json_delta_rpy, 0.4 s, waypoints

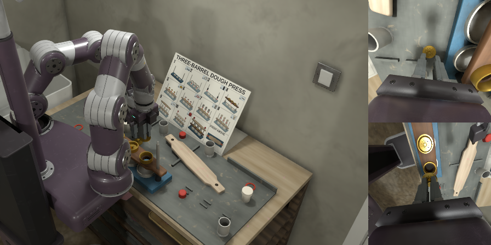R 326 -79 232, 0 0 -100, 100 -8 0, 10. L 443 77 64, 0 0 -100, -99 17 0, 21. Base. Camera -467 -836 1226, 61 45 -65, 62 -78 4

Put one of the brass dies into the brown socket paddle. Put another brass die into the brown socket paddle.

{"right": {"position": {"x": -0.7, "y": -0.6, "z": -48.6}, "rotation": {"roll": 0.3, "pitch": -0.1, "yaw": 0.0}, "grip": 0.08}, "left": {"position": {"x": 0.2, "y": 0.3, "z": -11.2}, "rotation": {"roll": -0.1, "pitch": -0.1, "yaw": 0.0}}}
